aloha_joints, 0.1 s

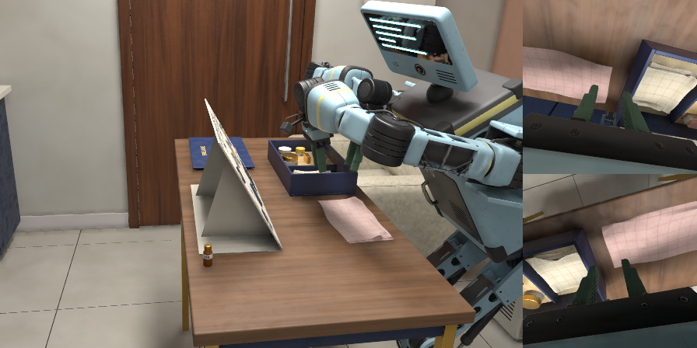R joints 139 16 -81 122 -82 95 -73, 365 -12 113, 21 1 -98, 0 100 1, 37. L joints 135 9 -86 85 -67 100 78, 459 -11 112, -21 1 -98, 0 -100 -1, 37. Torso joints 326. Base. Camera 877 1293 589, -18 -92 -35, -98 18 4
[2.351, 0.160, -1.498, 1.478, -1.167, 1.751, 1.369, 0.34, 2.418, 0.278, -1.422, 2.138, -1.422, 1.662, -1.269, 0.34, 0.326, 0.000, 0.000, 0.000]

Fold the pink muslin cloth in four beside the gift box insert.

[2.332, 0.272, -1.498, 1.597, -1.173, 1.737, 1.374, 0.34, 2.424, 0.163, -1.458, 2.070, -1.443, 1.638, -1.228, 0.34, 0.327, 0.000, 0.000, 0.000]
